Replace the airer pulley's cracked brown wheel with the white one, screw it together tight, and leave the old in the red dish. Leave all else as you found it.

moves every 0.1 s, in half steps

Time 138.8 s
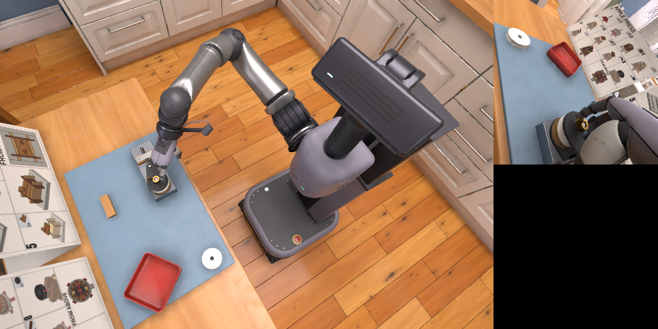C568 R455681319500600500454500411045t512502604i513582605m505537563r491534555e496654405

R467500544i501494501
R450500522i500493501
R441498499i499493500
R447498474i499495500
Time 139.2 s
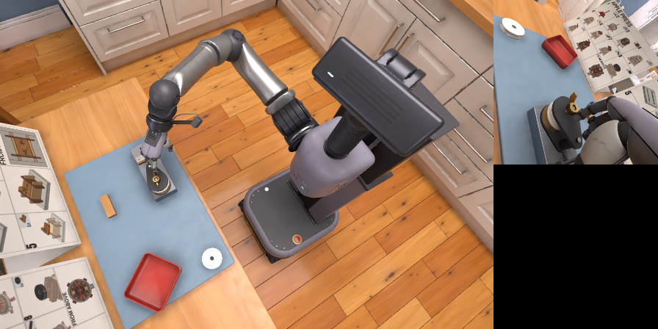C568 R447681323500600500454500411041t512502604i515573606m505537563r491534555e496655405

R461498456i498499500
R486498447e479472460
R510498445i498504500e484478470
R533498456i498505499e494488485
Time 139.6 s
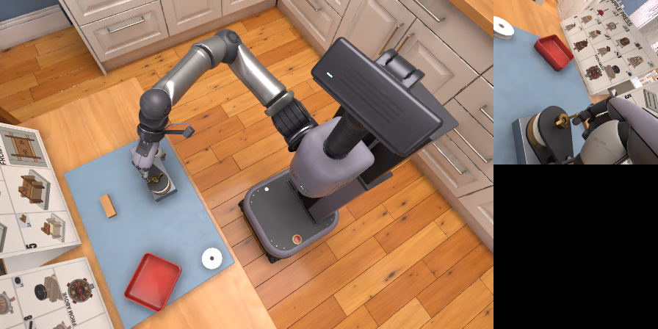C568 R445681315500600500454500411039t512502604i512572606m505537563r491534555e493650399

R549498472i499506499
R556498496i500506499
R552496518
R539496540i502502500
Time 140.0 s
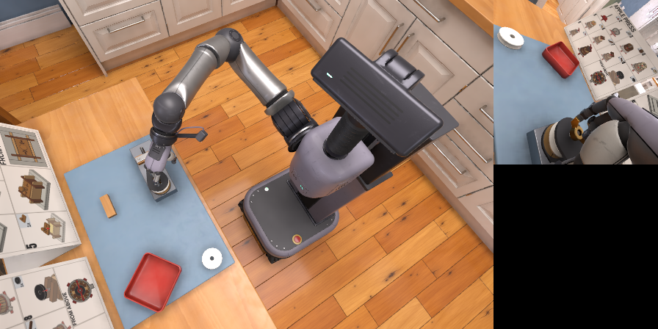C568 R453681315500600500453500412043t512502604i511578605m505537563r491534555e494650401

R520496554i501499501
R494498553i501498501
R473498543
R458498521
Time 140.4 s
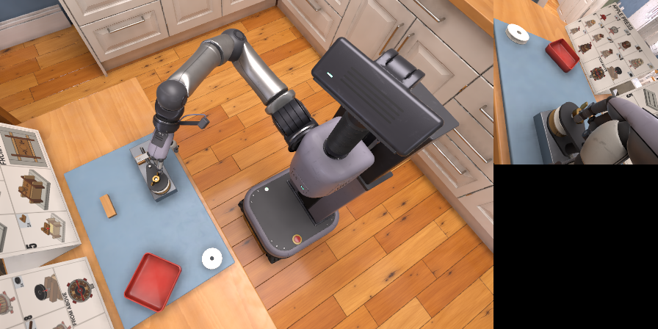C568 R452680323500600500454500411042t512502604i513577606m505537563r491534555e497656406

R448500502
R447500490
R448502486
R454500471
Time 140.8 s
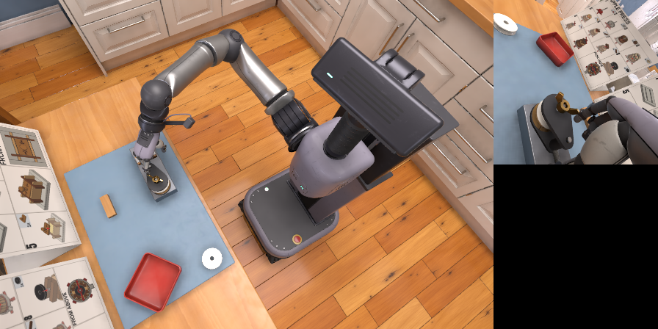C568 R443681322500600500454500411042t512502604i513577606m505537563r491534555e495653403

R466500452
R495498436
R528496432
R539496451e494486485
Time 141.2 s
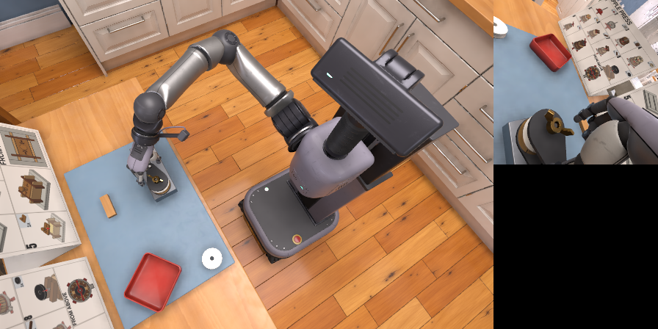C568 R442681312500600501454501411042t512502604i513577606m505537563r491534555e491648396

hold
R513498490
hold
R502498498
hold
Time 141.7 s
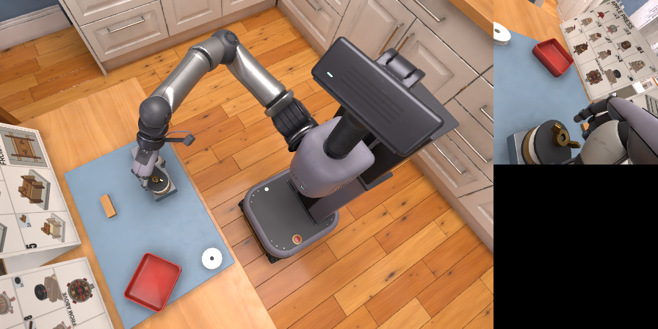C568 R445680310500600500454500411042t512502604i513577606m505537563r491534555e491647395

hold
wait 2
Rt500498500i501503500m499500506
Rt500494500i504507500m499506523
Rt500490499i505510499m499528538
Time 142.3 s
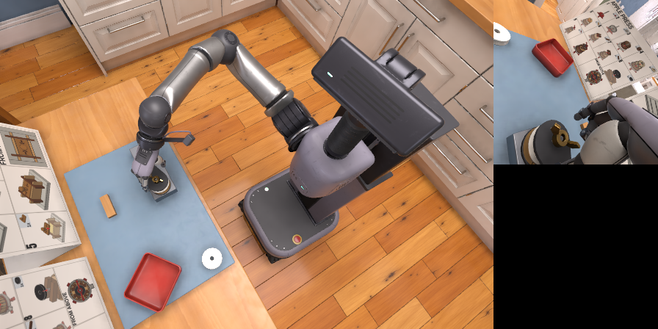C568 R445680310500600500454500411049t512498604i515582606m504538578r491534555e491647395

Rt500490499i506509499m501548535
Ri503506499m501542519
Ri502503499m501526503
Rm500513500
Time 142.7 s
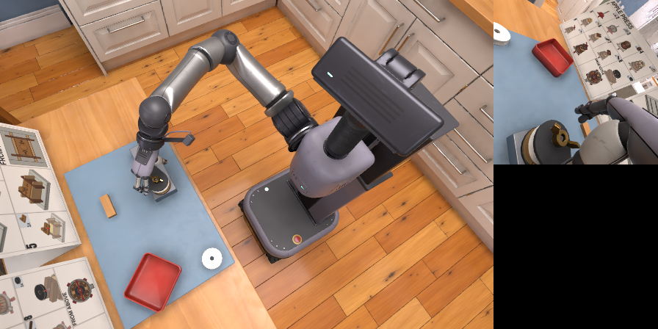C568 R445680310500600500454500411081t512490603i519589604m505583605r491534555e491647395

Rm500507500
Rt500502500i501499500m500500501
R502504498500492500500t500513501i500492500m500488500
R500512496500478500500t500515501i500490500
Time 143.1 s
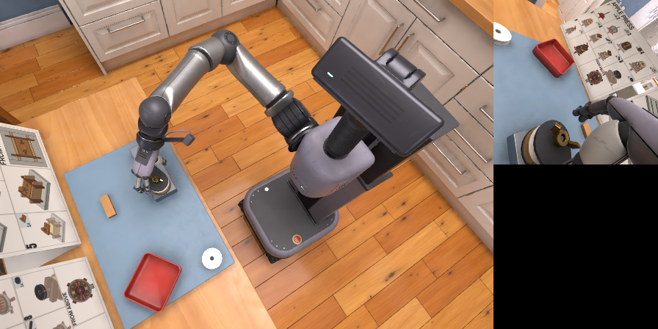C568 R445680310500600500455500410072t512497604i520581606m505582606r491534555e491647395

R500514496500474500500t500514500m500489499
Rt500508500i500496499m500492500
R502504498t500506500i500496500m500495500
R504504498t500507500i500495500m500495500
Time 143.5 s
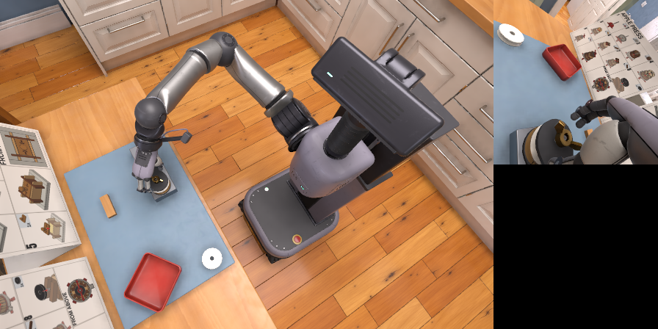C568 R444682310500600500465500406052t513509604i519574605m505572605r491534555e490648395

Ri500495500m500495500
Rt500504500i500495500m500495500
Rt500504500i500495500m500495500
Ri501495500m500495500
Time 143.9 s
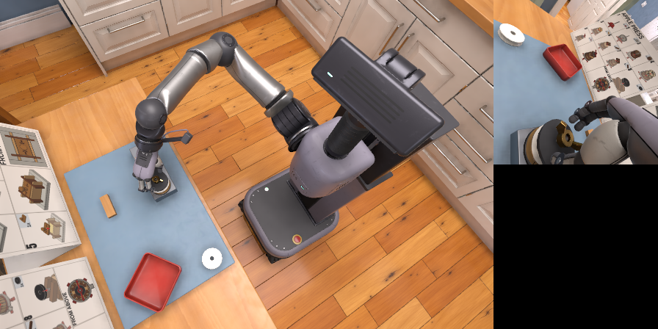C568 R445683310500600500465500406041t512514604i519568605m505567605r491534555e490649395

Rt500503500i501495500m500495500
Rt500503500i500495500m500495500
Rt500503500i500495500m500495500
Rt500504500i500495500m500495500
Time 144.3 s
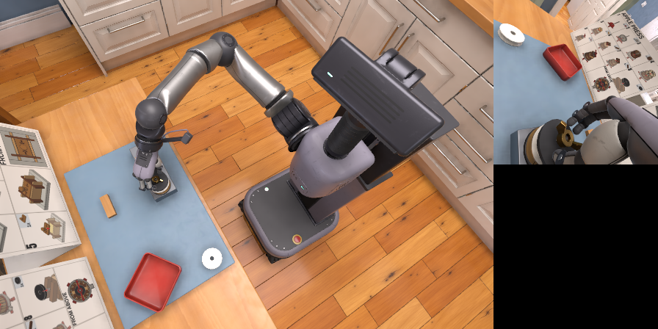C568 R445683310500600500465500406030t512518604i520561605m505560605r491534555e490649395

Rt500504500i500495500m500495500
Rt500504500i500495500m500495500
Rt500504500i500495500m500495500
Rt500504500i500495500m500495500
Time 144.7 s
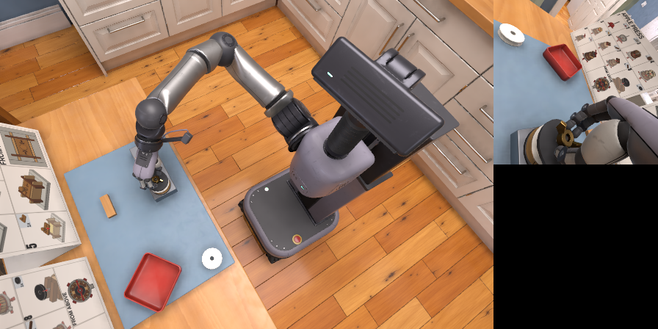C568 R445683310500600500465500406020t513522604i520555605m505554605r491534555e490649395

Rt500504500i500495500m500495500
Rt500504500i500495500m500495500
Rt500502500i500494500m500495500
Rt500503499i499498499m500498499
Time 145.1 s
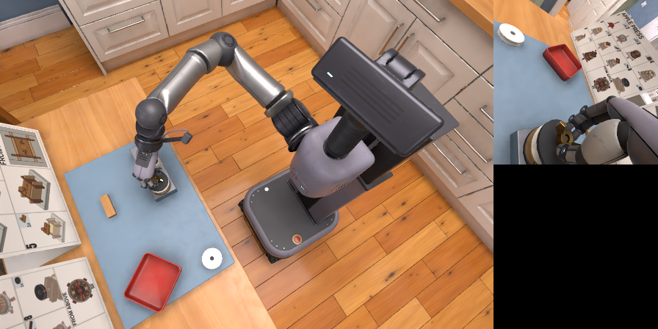C568 R444683310500600500465500406014t513524605i520551606m505550606r491534555e490649395

R502500500t501509497i499496498m500496497r500500499
Rt502515495i498494497m500494496r500500498
Rt501516495i499493497m500493497
Ri499492497r500500498
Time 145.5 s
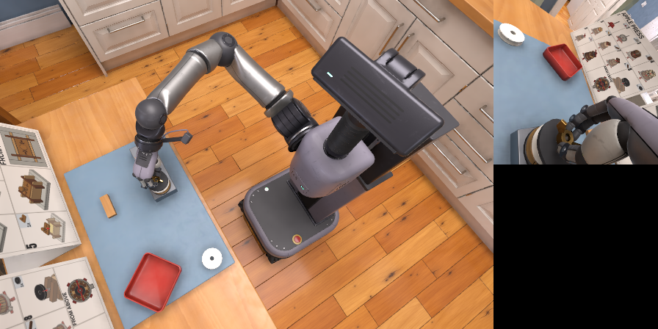C568 R444683310500600500465500406012t513526604i520551605m506550605r491534553e490649395

Rr500500498
Rr500500498
Rm499493497r500500498
R502488500
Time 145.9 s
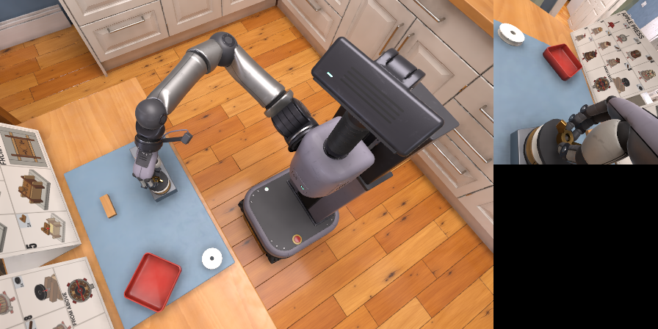C568 R444683310500600500465500406012t512526604i520551605m505550605r492534551e490649395

R504472498t502514496r500500498
R511458487
R522454467
R536468444r500501498
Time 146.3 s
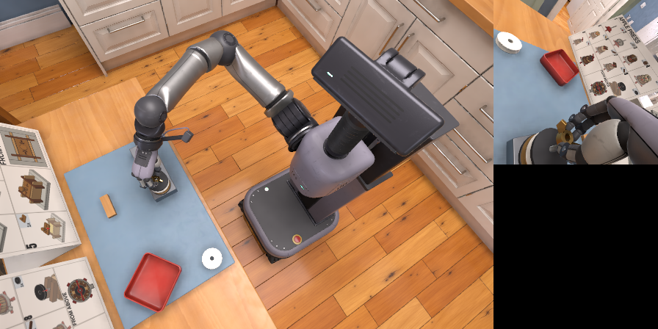C568 R446677307500600500465500406012t513526604i520551605m505549605r492534549e490646393

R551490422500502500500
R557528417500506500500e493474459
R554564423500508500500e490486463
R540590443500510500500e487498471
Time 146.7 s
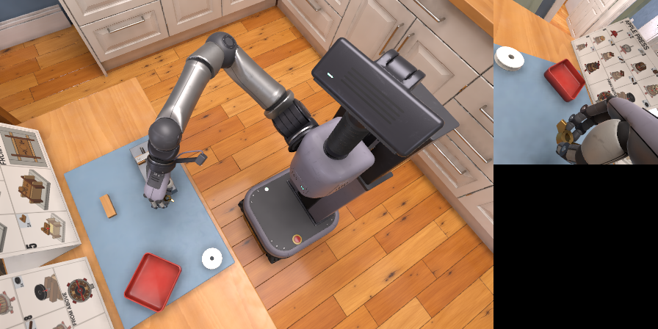C568 R455682294500600501462501408012t513526604i520551605m505549605r491535548e489641386

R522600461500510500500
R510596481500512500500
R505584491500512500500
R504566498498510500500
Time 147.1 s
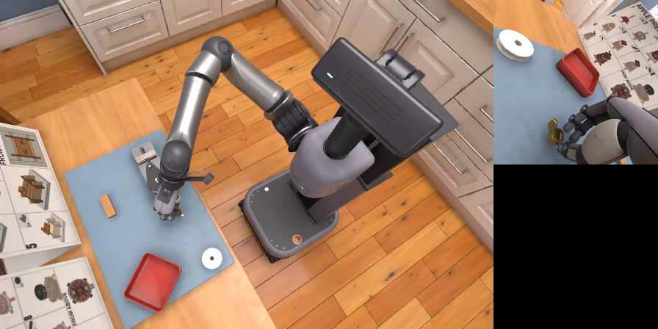C568 R456696291500600501456501410008t513528604i520551605m505547604r491535548e487641383

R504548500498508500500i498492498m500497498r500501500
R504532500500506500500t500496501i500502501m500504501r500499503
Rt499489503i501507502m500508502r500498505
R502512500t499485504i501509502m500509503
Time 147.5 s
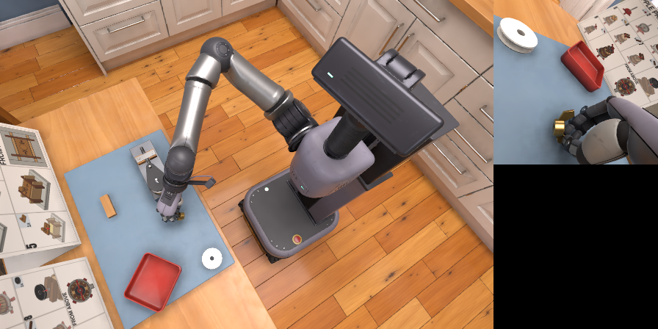C568 R457703291500600500453501412005t513532602i520549605m505549604r492534551e487641382

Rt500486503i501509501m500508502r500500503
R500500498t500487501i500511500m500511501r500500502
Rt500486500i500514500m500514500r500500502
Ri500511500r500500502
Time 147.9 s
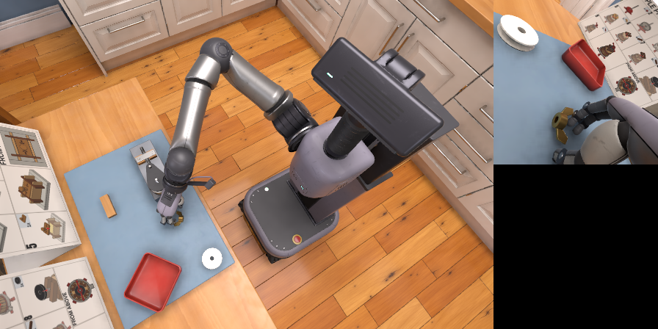C568 R457703291500600501453501412035t513516604i520564605m505563605r492534554e487642382

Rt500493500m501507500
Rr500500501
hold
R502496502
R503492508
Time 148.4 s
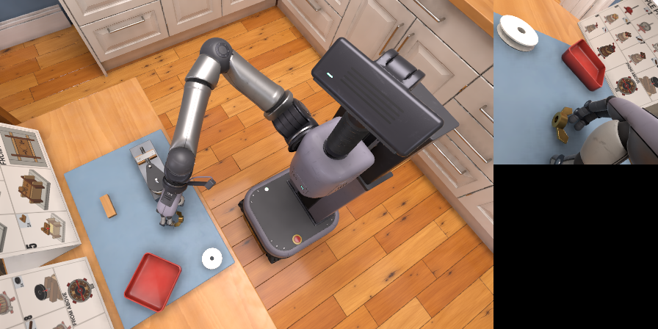C568 R457703291500600501453501412044t513511604i520567605m506567605r492534555e487642382

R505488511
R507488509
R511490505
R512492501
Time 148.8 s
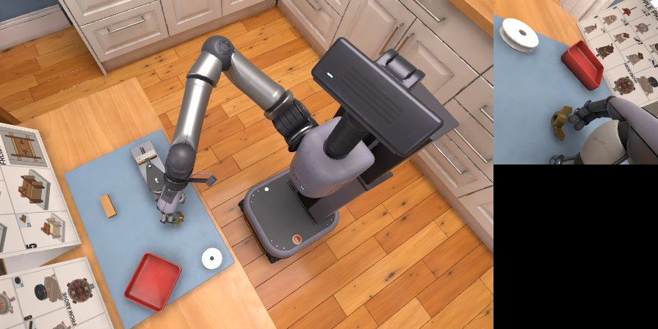C568 R457702292500600500453501412044t513511604i520568605m506567605r492534555e488642384

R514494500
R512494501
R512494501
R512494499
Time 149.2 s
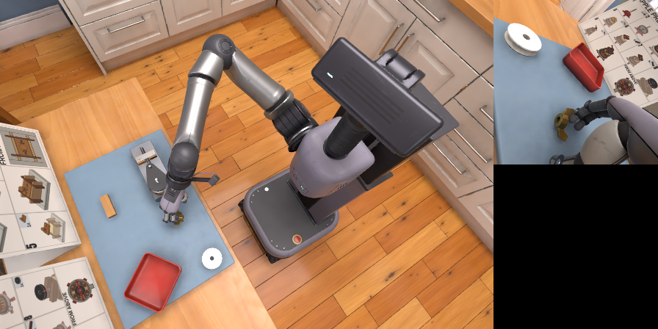C568 R459701293500600501453501412044t513511604i520568605m506567605r492534555e488641384

R514494498e500502504
R514494498
R514494498
R514496496
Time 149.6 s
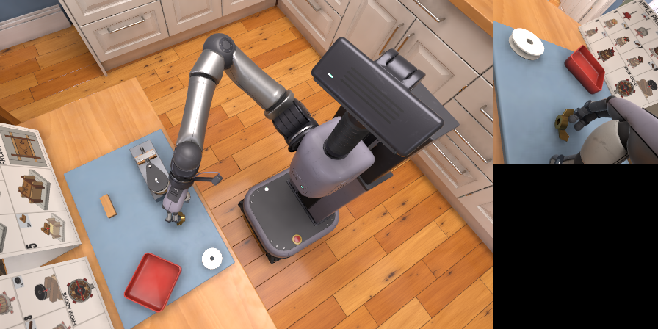C568 R461700293500600500453501412044t513511604i520568605m506567605r492534555e489641385

R514498496
R514500496
R514500498
R514502498
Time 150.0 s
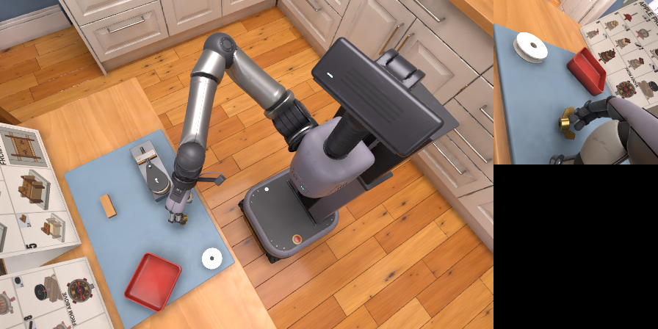C568 R463700292500600500453501412044t513511604i520568605m506567605r492534555e489640385

R512502499
hold
R506494499
R504480500
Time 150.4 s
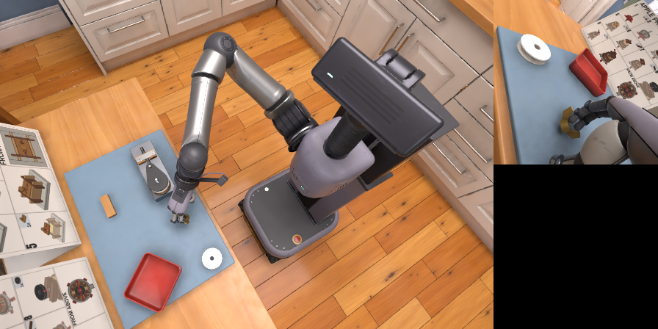C568 R465700292500600501453501412044t513511604i520568605m506567605r492534555e489640385

R504466500
R502456498
R502454498
R500460498
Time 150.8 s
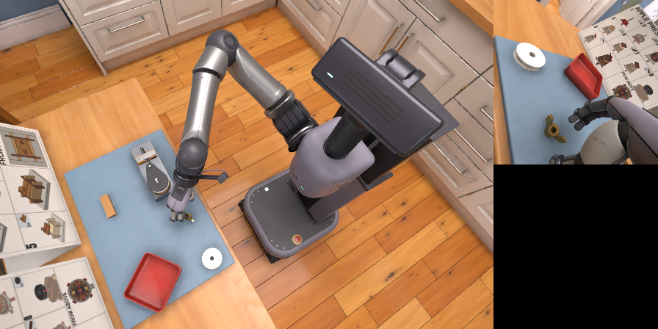C568 R465694292500600500453501412044t513511604i520568605m506567605r492534555e491639386

R500472498
R500484498
hold
hold
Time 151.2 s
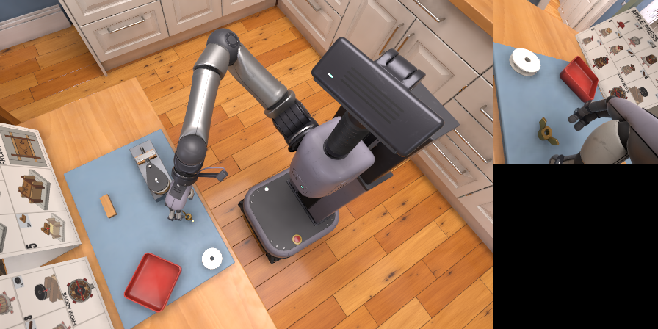C568 R465691292500600501453501412044t513511604i520568605m506567605r492534555e491638386

hold
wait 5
R500484500
R498468500t500496500i500504500m500504500
R493448505500502502500t500488500i500512500m500513500
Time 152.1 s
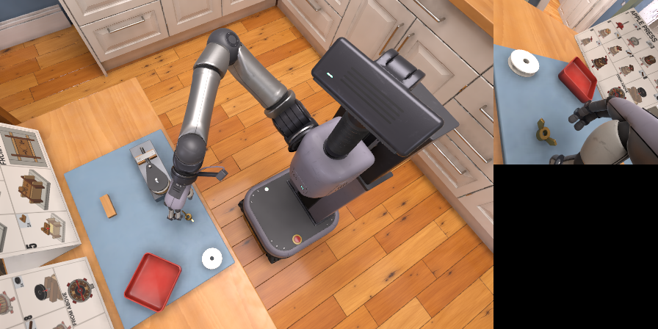C568 R464689292500600500453501412045t513510604i520568605m506568605r492534555e491637386

R487438512t500485500i500515500m500515500e507500511
R469436528500504502500
R451444544500506500500
R438466553500508500500
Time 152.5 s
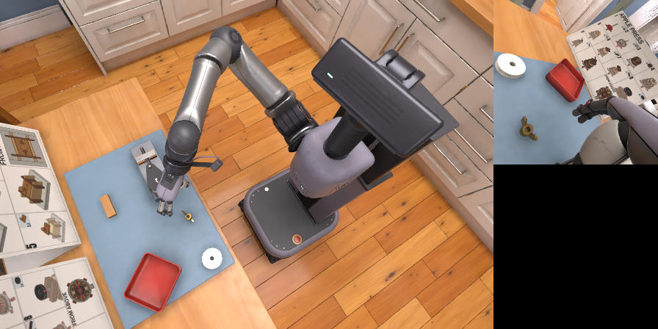C568 R460679296500600500451500413074t512496604i520583605m506582605r492534555e493638388

R432488558500508500500
R438502553500506500500
R445508549500506500500
R456508539500506500500
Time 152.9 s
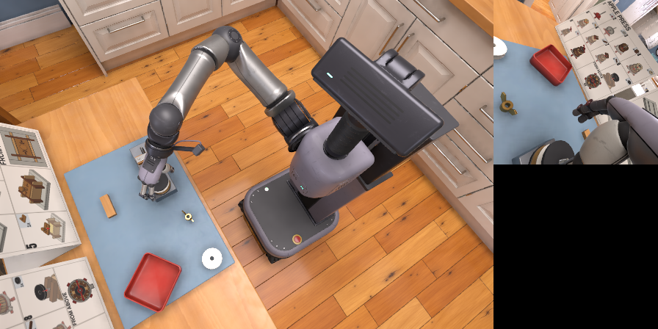C568 R449678306500600500447500415075t512495604i520583605m506583605r492534555e493642393

R467506530500506500500
R482502518
hold
hold
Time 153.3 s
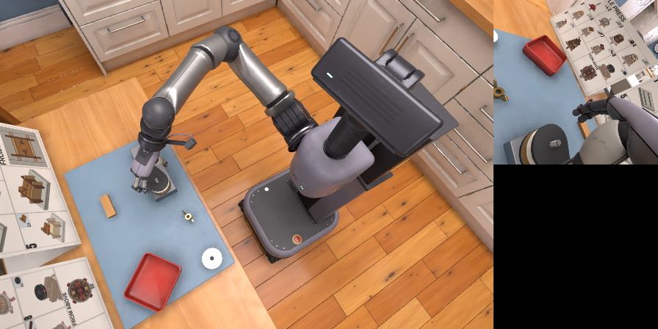C568 R445679310500600500445500416075t512495604i520583605m506583605r492534555e493644394

hold
hold
R500510500
R498524500
R496536500
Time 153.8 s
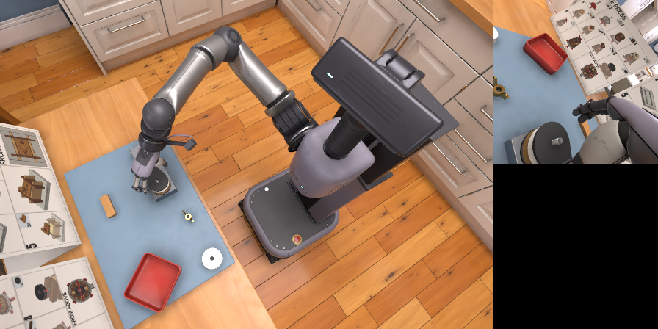C568 R444681310500600500445500416075t512495604i520583605m506583605r492534555e493644395

R496540500
R498536500e493516505
R500528500t500505500i500496500m500496500e494514505
R500518498t500506500i500495500m500495500e496510502
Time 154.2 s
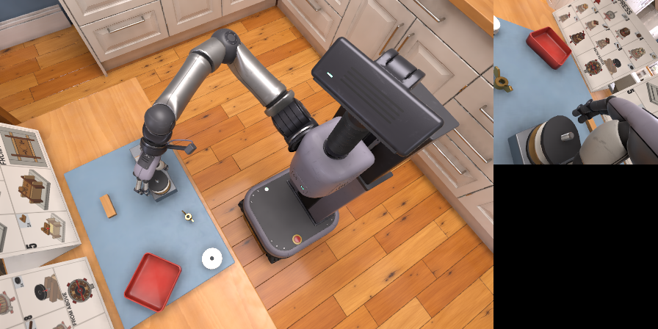C568 R444687310500600500445500416071t513498604i520581605m506581605r492534555e492646395

Ri500495500e498506500
Rt500505500i500495500m500495500
Rt500506500i500495500m500495500
R502500500t500506500i500495500m500495500
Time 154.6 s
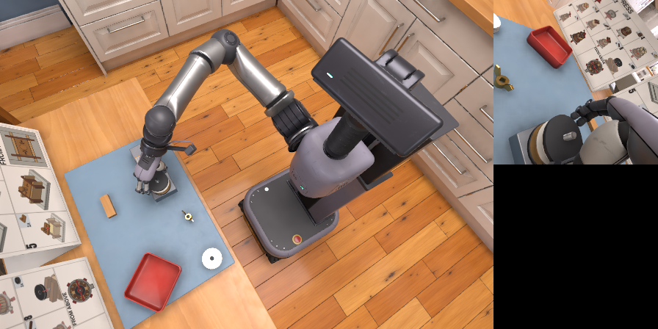C568 R444688310500600500445500416059t513503604i520574605m506575605r492534555e491647395

Rt500501500i500495500m500495500
Rt500499500i500495500m500495500
Rt500499500i500499500m500495500
Rm500495500
Rt500501500m499500500
Rt501515500i499493500m500495499r500500499
Rt501528497i499487499m499488497r500500498
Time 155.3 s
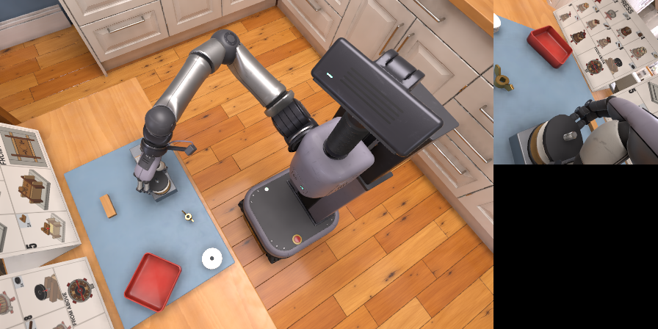C568 R444688310500600500445500416054t513504604i520571605m505569605r492534555e491647395

Rt502536493i498482498m500483495
Rm500483495r500500498
Rt502535492i498481497m500481495r500500498
Rr500500498
Rr500500498
hold
